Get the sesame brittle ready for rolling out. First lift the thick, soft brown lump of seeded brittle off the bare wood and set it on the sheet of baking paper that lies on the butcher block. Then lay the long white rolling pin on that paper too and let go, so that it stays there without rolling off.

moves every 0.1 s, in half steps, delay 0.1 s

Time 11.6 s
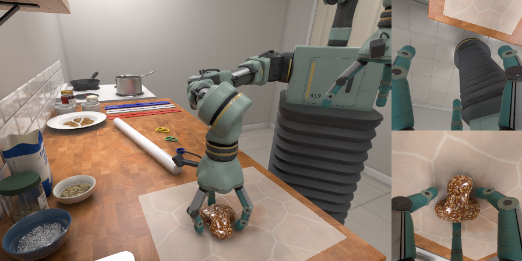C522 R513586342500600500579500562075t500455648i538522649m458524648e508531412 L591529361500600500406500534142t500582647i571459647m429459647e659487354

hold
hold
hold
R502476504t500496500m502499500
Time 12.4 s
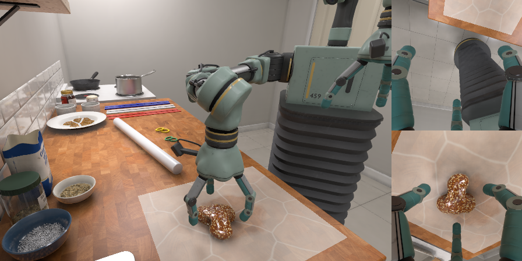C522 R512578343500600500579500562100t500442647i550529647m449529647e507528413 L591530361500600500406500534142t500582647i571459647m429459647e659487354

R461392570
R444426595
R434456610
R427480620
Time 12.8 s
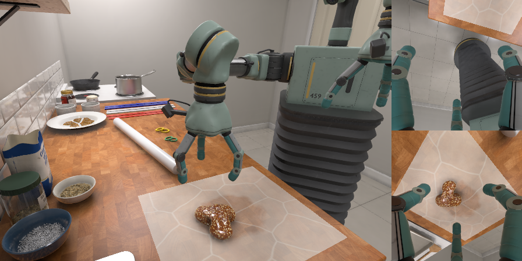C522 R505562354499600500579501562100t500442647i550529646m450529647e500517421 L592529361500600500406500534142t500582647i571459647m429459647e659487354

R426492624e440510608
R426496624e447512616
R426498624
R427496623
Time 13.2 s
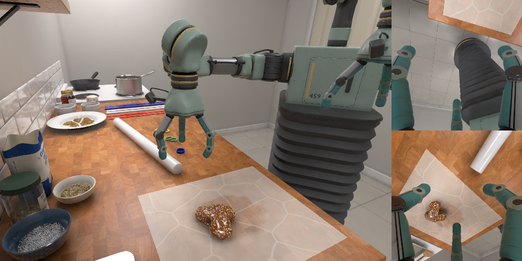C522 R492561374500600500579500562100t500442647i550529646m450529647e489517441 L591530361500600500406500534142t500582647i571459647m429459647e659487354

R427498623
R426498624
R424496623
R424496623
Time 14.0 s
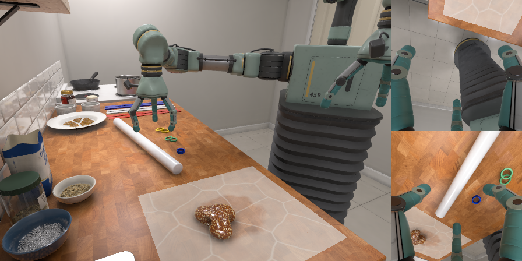C522 R467561414500600500579500562100t500442647i550529646m450529647e482517480 L591529361500600500406500534142t500582647i571459647m429459647e660487354

R428516618
R439534601
R454550577
R473552548
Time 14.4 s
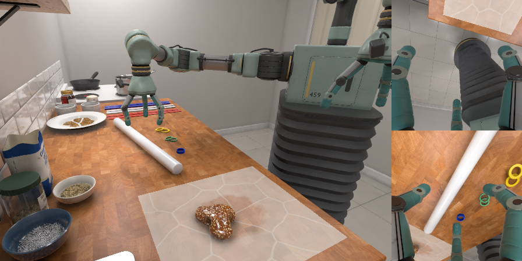C522 R455564433500600500579500562100t500442647i550529646m450529647e484518495 L591529361500600500406500534142t500582647i571459647m429459647e660487354

R486544528
R495526512
R500512506500500500500
hold
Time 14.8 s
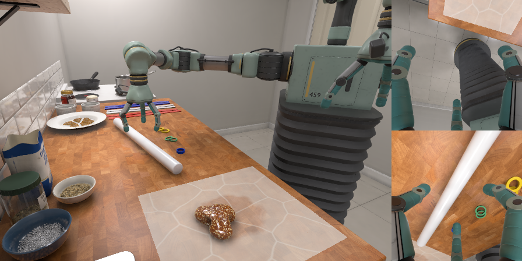C522 R452572438500600500579500562100t500442647i550529646m450529647e485519500 L591530361500600500406500534142t500582647i571459647m429459647e660487354

hold
R504496501
hold
R504506501t500509500i492496500m507496500
R503524500t500512500i489494500m510494500
R503544500t500511500i489494500m510494500
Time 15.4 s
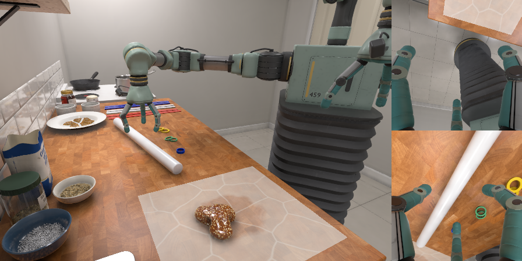C522 R452573438500600500579500562092t500447647i546527647m453527647e485519500 L591529361500600500406500534142t500582647i571459647m429459647e660487354

R503558500i490494500m510494500
R503556500t500510500i490494500m510494500
R503544503t500511500i490494500m510494500
R503526503499498501500t500512500i490494500m511494500
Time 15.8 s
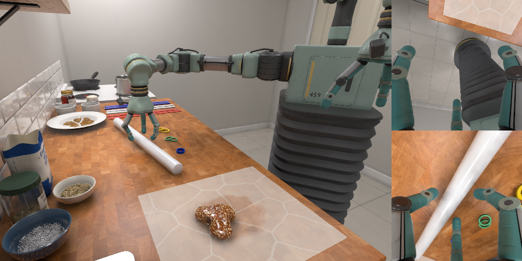C522 R452582437500600500579500562064t500459647i534520647m465520647e485520500 L591529361500600500406500534142t500582647i571459647m429459647e660487354

Rt500513500i490494500m511494500
R504502501i490494500m511494500
Rt500499499i489493500m500500499
R504500501t500510496i492494496m507494496
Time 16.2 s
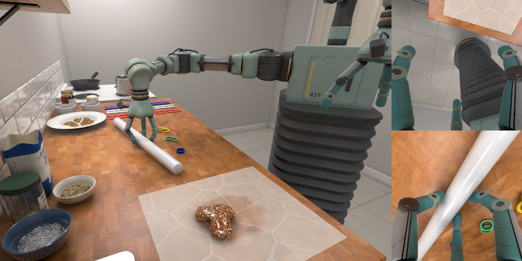C522 R452584437499600500578501563045t500467648i524516648m476516647e485520500 L591529361500600500406500535142t500582647i571459647m429459647e660487354

Rt500524490i480486487m522485488
Rt500536483i468479474m535479476
Rt500538480i468477473m533478475
Rt500538480i478478482m521479482
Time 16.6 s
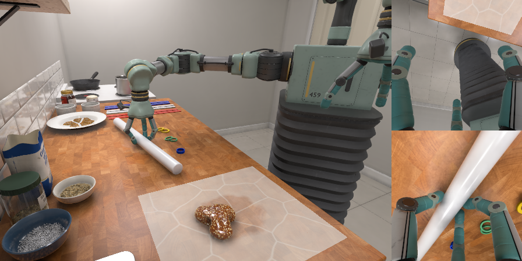C522 R452585437500600500578500563026t500467647i507513640m492513640e485521500 L591530361500600500406500534142t500582647i571459647m429459647e660487354

Rt500537481i482480484m518480484
hold
Rm518480483
hold
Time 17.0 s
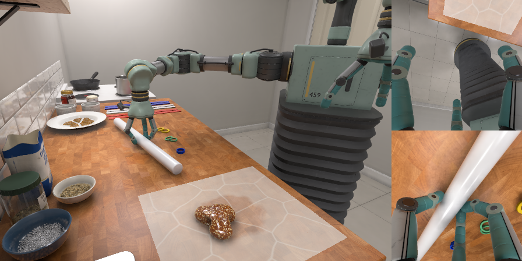C522 R452585437500600500578500563025t500468647i506513640m494513640e485521500 L591529361500600500406500535142t500582647i571459647m429459647e660487354

hold
hold
hold
R503490500
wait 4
R501480501
R504466501
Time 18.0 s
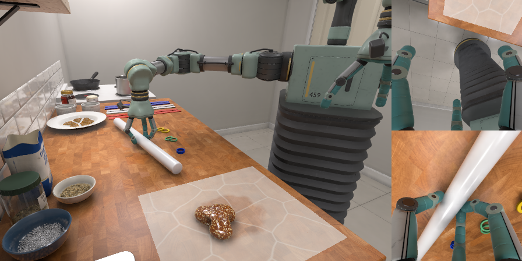C522 R452585437500600500578500563025t500468647i505513640m494513640e485520500 L591530361500600500406500534142t500582647i571459647m429459647e660487354

R508442497
R515424492
R518426489
R519440488
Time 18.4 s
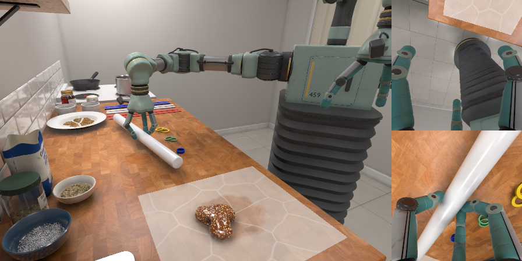C522 R452578437500600500578500562025t500468647i505513640m494513640e485520500 L591530361500600500406500534142t500582647i571459647m429459647e660487354

R514464491
hold
hold
hold
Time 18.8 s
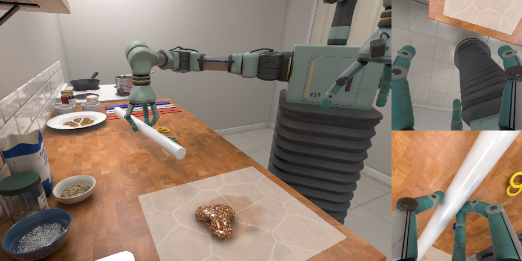C522 R455571435500600500578500563025t500468647i505513640m494513640e485519499 L591529361500600500406500534142t500582647i571459647m429459647e660487354

hold
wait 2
R504494501
R504496501
hold
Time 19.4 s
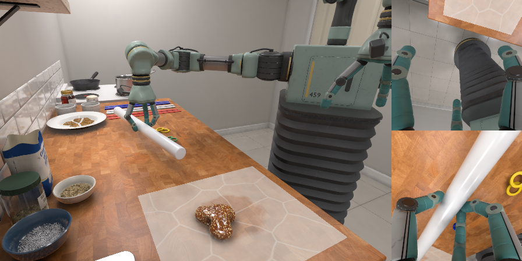C522 R454571435500600500578500563025t500468647i505513640m494513640e485519499 L591529361500600500406500535142t500582647i571459647m429459647e660487354

hold
hold
R514492494500502500500
R527490482
R550486462500504500500
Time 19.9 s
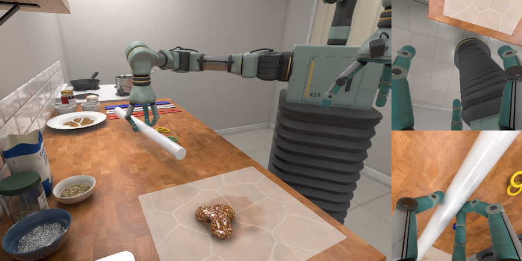C522 R455571434500600500578500562025t500468647i505513640m494513640e485519499 L591529361500600500406500534142t500582647i571459647m429459647e660487354

R572484444499504501500
R592484427499506501500
R603484418500508500500
R610486414500510500500
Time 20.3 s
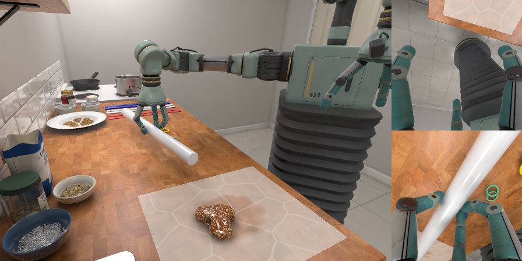C522 R466570425499600500580501560025t500468647i505513640m494513640e484519495 L591530361500600500406500534142t500582647i571459647m429459647e660487354

R610488411500512500500
R613490411500512500500e494500405 Le496500502
R613492411500514500500e496500397 Le492508500
R613492411499514499500e500500392
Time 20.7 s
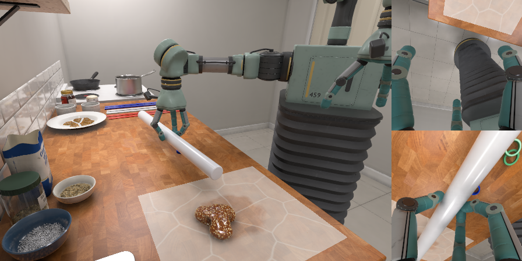C522 R484569410500600500584500555025t500468647i505513640m494513640e482520482 L591530361500600500406500535142t500582647i571459647m429459647e660487354

R611494409499514499500
R611494409499512499500
R611496409500510500500
R613496411500508500500
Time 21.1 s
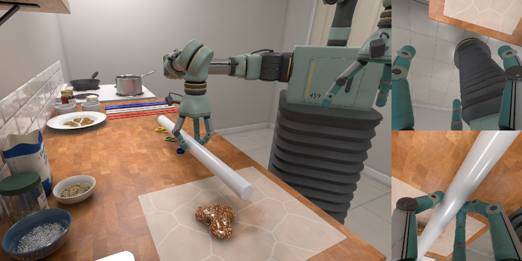C522 R502569395500600500588500548025t500468647i505513640m494513640e482521464 L591529361500600500406500534142t500582647i571459647m429459647e659488354

R612496412500508500500
R610496414
R607500414
R599512423
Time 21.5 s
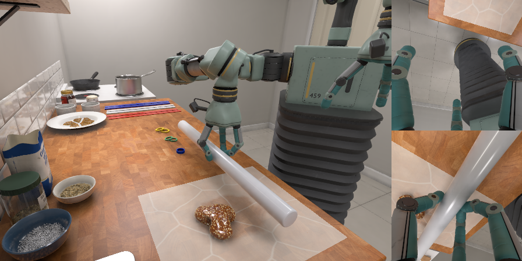C522 R520570380500600501590500544025t500468647i505513640m494513640e487522444 L591530361500600500406500534142t500582647i571459647m429459647e659488354

R588526432
R567542450
R546552466
R526554483
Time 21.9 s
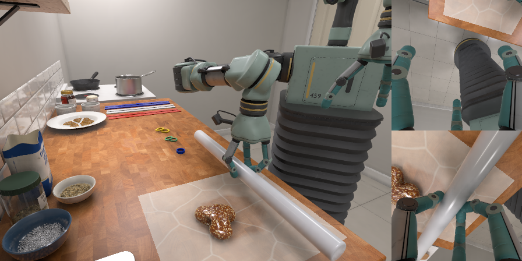C522 R534575368500600501590500544025t500468647i505513640m494513640e495525428 L591530361500600500406500535142t500582647i571459647m429459647e659488354

R514550494
R506536500
R503524500
hold
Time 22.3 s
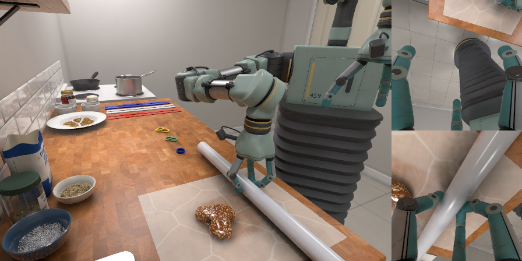C522 R536584367500600500590500544025t500468647i505513640m494513640e497531425 L591529361500600500406500534142t500582647i571459647m429459647e659488354

R501500501499502501500
R503496503
hold
hold
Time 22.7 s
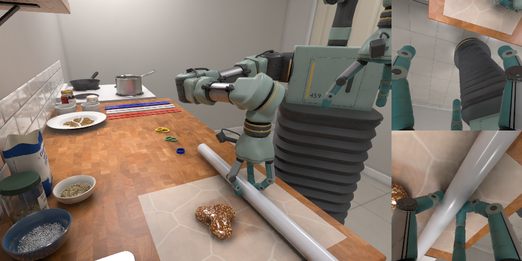C522 R536585367500600500590500544025t500468647i505513640m494513640e497533426 L591529361500600500406500534142t500582647i571459647m429459647e659488354

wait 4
R500496503
hold
hold
R503496503
hold
hold
R504498501t500520493i490490493m510490493
Rt500501500i499500500m501500500
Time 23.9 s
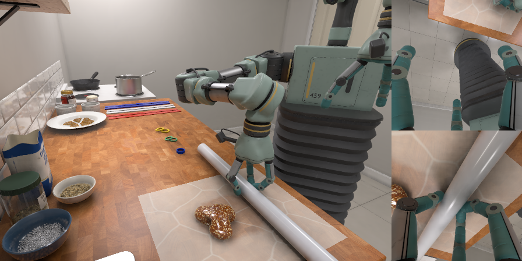C522 R535585367500600500590500544025t500468647i505513640m494513640e497533426 L591530361500600500406500534142t500582647i571459647m429459647e659488354

R503500503t500498500i501501500m499501500
Rt500497500i502501500m498501500
Rt500497500i503501500m497501500
Rt500494500i513505503m487505503
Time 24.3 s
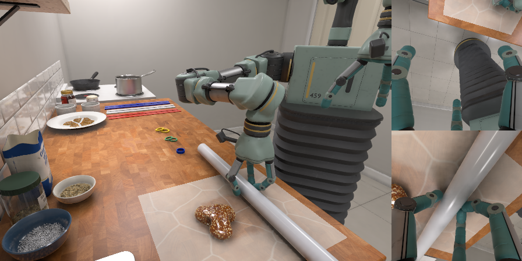C522 R536585367500600500590500544030t500464647i507515640m492515640e497533426 L591529361500600500406500534142t500582647i571459647m429459647e659488354

Rt500485499i527509505m474509505
Rt500488500i527508505m474508505
Rt500495500i521505503m480505503
Rt500501500
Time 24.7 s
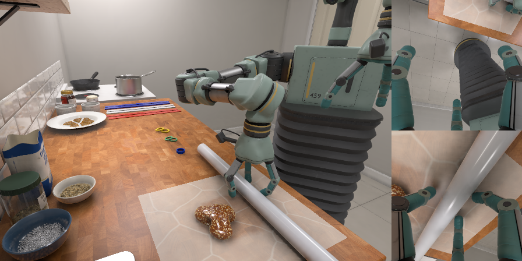C522 R536585367500600500590500544069t500451647i532522646m468522646e497533426 L591530361500600500406500534142t500582647i571459647m429459647e659488354

Ri506501501m495501501
Rm497500500
R501490501m498500500
R501480501
R501458501
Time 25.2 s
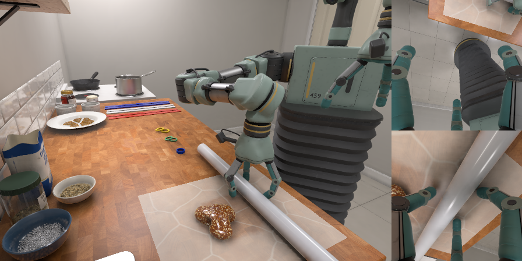C522 R536585367500600500590500544078t500453647i540524647m460523647e497533426 L591529361500600500406500534142t500582647i571459647m429459647e659488354

R502434504
R496408507
R488392516
R477390525
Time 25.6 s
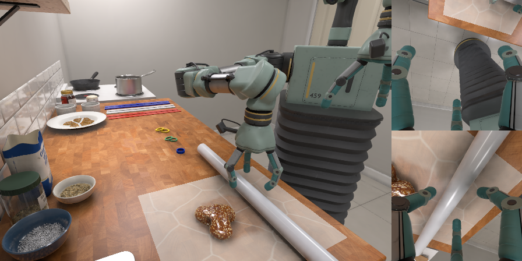C522 R535577367500600500590500544078t500453647i540524647m460523647e497527426 L591530361500600500406500534142t500582647i571459647m429459647e659488354

R473404533
R472426531
R477450525
R485468516
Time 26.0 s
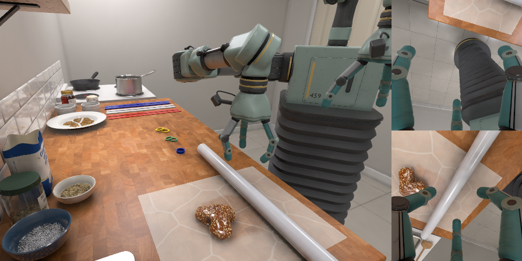C522 R531562371500600499590500544078t500453647i540524647m460523647e494517430 L591529361500600500406500534142t500582647i571459647m429459647e659488354

hold
hold
R503496503
hold
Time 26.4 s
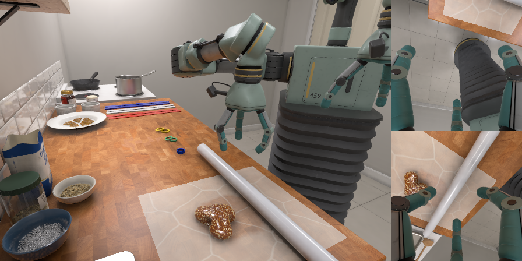C522 R529557374500600500590500544078t500453647i540524647m460523647e493514432 L591529361500600500406500534142t500582647i571459647m429459647e659488354

hold
hold
hold
hold
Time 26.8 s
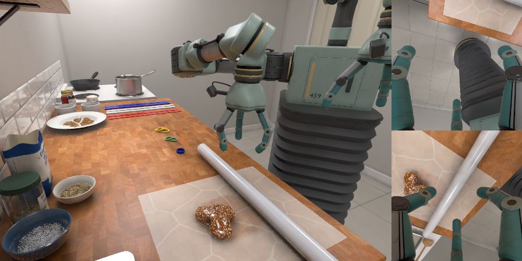C522 R529557374500600500590500544078t500453647i540524647m460523647e493514432 L591529361500600500406500534142t500582647i571459647m429459647e659488354

hold
hold
hold
hold
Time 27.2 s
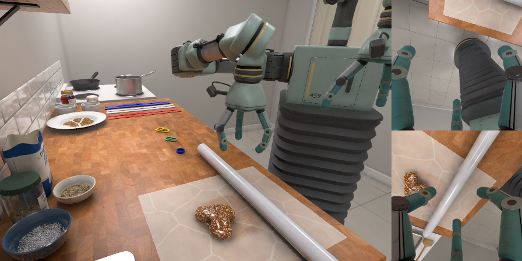C522 R529557374500600500590500544078t500453647i540524647m460523647e493514432 L591529361500600500406500534142t500582647i571459647m429459647e659488354

done
